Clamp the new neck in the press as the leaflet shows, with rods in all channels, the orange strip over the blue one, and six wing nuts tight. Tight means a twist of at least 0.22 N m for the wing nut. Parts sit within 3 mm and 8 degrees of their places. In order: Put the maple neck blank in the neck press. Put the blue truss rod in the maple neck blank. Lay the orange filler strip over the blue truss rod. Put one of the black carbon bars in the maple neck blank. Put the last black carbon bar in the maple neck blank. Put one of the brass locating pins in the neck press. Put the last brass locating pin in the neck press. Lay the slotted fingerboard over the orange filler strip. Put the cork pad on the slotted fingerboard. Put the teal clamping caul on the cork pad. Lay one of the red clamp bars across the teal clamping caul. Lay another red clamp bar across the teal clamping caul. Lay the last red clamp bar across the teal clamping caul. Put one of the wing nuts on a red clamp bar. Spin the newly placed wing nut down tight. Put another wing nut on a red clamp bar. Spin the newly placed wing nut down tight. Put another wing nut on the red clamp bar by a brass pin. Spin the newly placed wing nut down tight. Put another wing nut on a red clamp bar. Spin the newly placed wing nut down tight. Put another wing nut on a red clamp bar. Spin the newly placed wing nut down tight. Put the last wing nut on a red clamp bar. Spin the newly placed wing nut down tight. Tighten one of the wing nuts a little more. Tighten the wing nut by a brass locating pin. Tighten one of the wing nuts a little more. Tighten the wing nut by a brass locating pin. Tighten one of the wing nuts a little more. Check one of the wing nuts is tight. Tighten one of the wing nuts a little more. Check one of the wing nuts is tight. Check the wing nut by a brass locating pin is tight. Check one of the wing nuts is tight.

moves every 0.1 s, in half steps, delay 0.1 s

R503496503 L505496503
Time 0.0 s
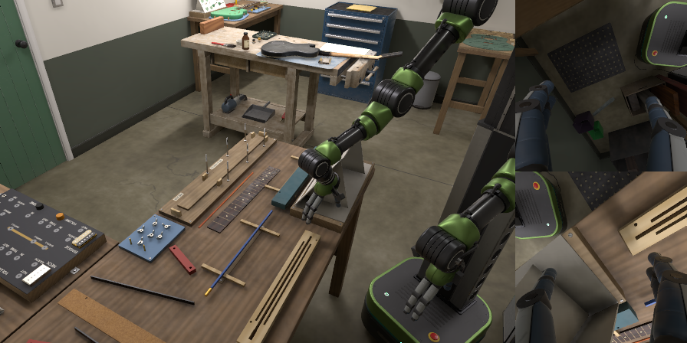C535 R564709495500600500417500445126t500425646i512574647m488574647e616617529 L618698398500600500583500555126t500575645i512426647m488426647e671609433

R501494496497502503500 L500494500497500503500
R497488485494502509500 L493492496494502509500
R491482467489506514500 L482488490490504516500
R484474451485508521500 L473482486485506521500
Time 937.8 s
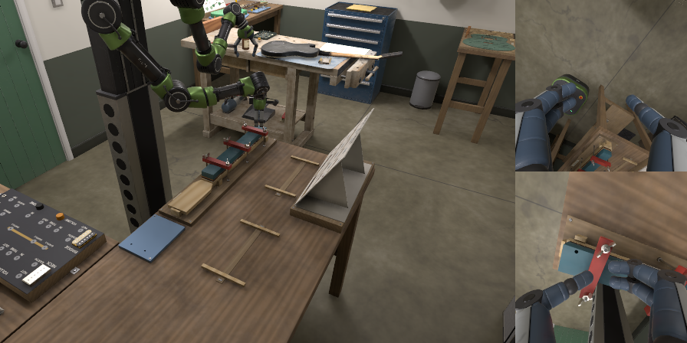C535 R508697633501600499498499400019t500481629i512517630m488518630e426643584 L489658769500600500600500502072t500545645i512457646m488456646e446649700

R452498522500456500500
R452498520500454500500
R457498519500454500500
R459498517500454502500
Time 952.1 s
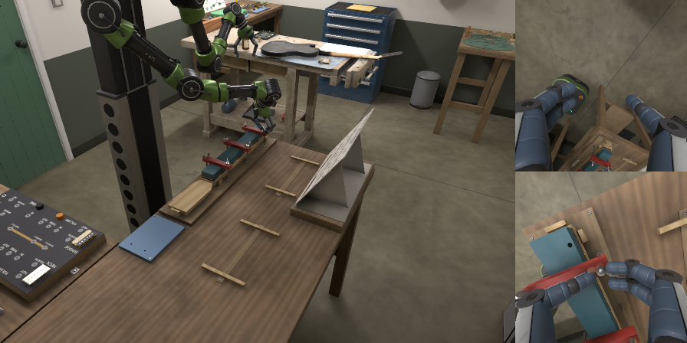C535 R514704629511599503570495428013t500485628i512514630m488516629e439633587 L489658769500600500600500502072t500545645i512457646m488456646e446649700

R498498502500524500500t500503500i500496499m500498500
R498498502500524498500t500497504i500499501m500503503
R500498502500524498500
R500498502500524500500t500496503i500501500m500503502
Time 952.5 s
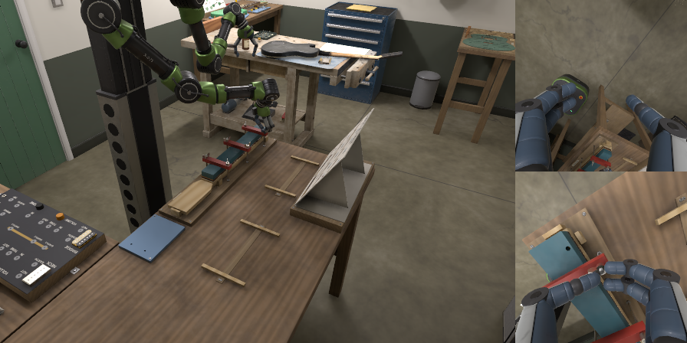C535 R514704629511599501559494420004t500491625i512513630m488510628e437635586 L489658769500600500600500502072t500545645i512457646m488456646e446649700

R498500500500496500500
Ri500500499
hold
hold
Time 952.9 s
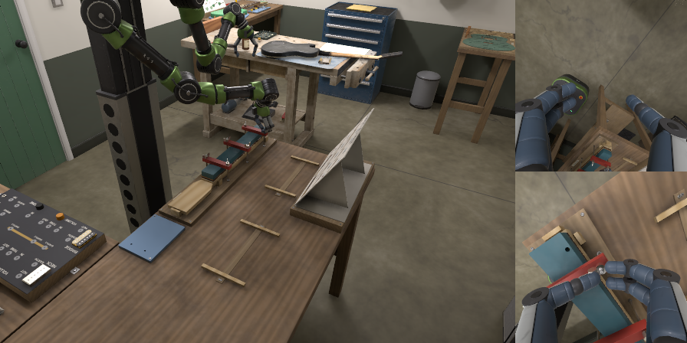C535 R514704629511599501559494419006t500490626i512513630m488513630e437635586 L489658769500600500600500502072t500545645i512457646m488456646e446649701

hold
R498498500500494500500
R498498500500484500500t500495503i500501500m500502500
R498498498500478500500t500493503i500503500m500504501
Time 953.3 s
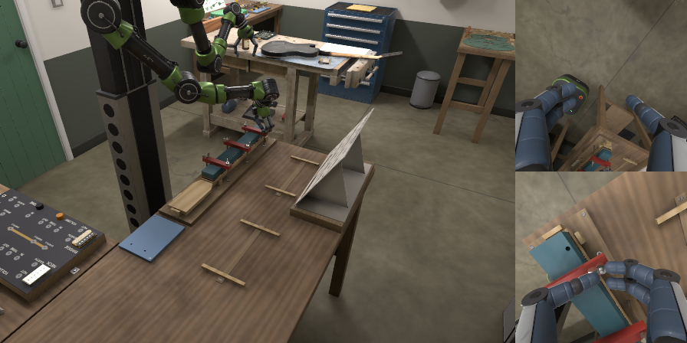C535 R514704629511599501561494421007t500489626i512513630m488513630e437635586 L489658769500600500600500502072t500545645i512457646m488456646e446649701

R498496498500478500500t500492503i500505500m500505501
R497490497500478500500t500493502
R497482497500480500500t500494501i500504500
R497476497500482500500t500497501
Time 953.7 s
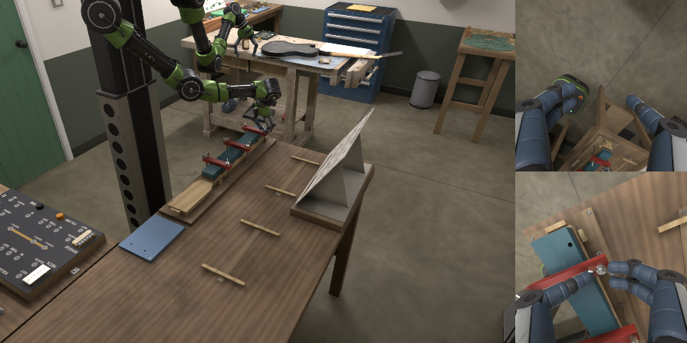C535 R514703629511599503571495430019t500482629i512517630m488517631e439633587 L489658769500600500600500502072t500545645i512457646m488456646e446649701

R497472497500486500500t500499500i500501500
R493476494500502500500t500501500
R486480491500520502500i500499500
R475488482500534502500
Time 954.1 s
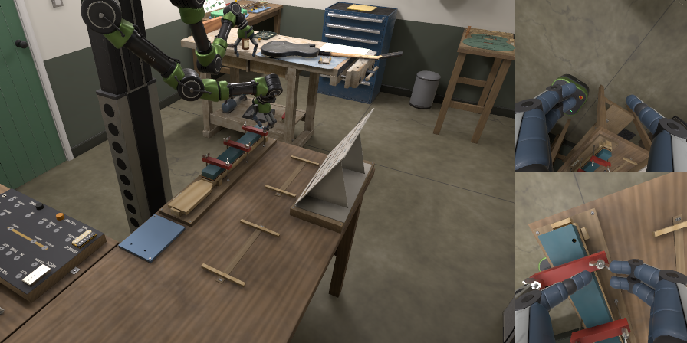C535 R514699628511599504574495433021t500480629i512519630m488518631e440633587 L489658769500600500600500502072t500545645i512457646m488456646e446649701

R465490474500540502500
R453492463500542502500
R443494452500542502500
R435494442499542504500
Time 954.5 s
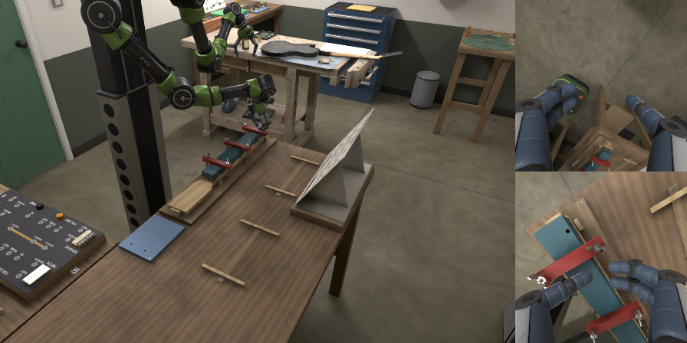C535 R508698623510600501557495418020t500481629i512518630m488518631e432640583 L489658769500600500600500502072t500545645i512457646m488456646e446649700

R428496436501542504500
R421496431501542504500
R415498425502542502500
R412498418500542502500
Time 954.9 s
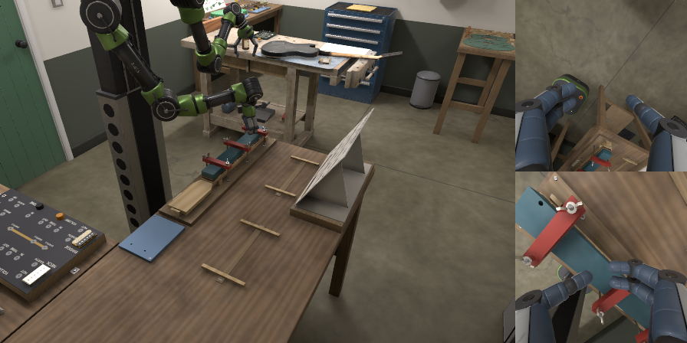C535 R497697613508600499536496407020t500481629i512518630m488518631e417649577 L489658769500600500600500502072t500545645i512457646m488456646e446649701

R409500416500542502500
R409500416499542504500
R410500418501542504500
R412498420501542504500
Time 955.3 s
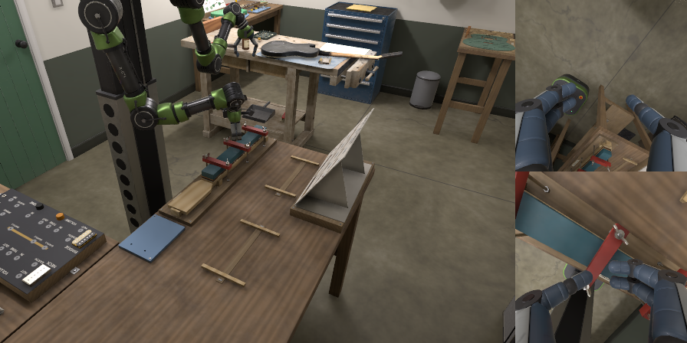C535 R482697599506600498512497401020t500481629i512518630m488518631e399656570 L489658769500600500600500502072t500545645i512457646m488456646e446649701

R413498423502542502500
R415500423500542502500
R420500426500542502500
R427502434502540502500
